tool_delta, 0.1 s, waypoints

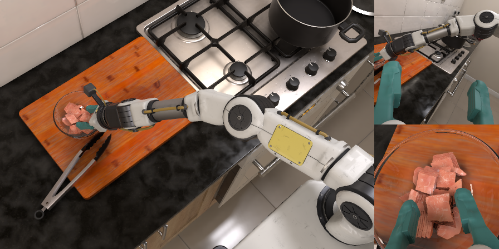R -183 1070 536, -67 69 27, 38 0 93, 39. L -122 789 103, 37 7 93, 93 -9 -37, 72. Camera 1138, 8 89 44, 100 -9 0

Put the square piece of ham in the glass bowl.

R500500499500499500500 L501500500500500500500
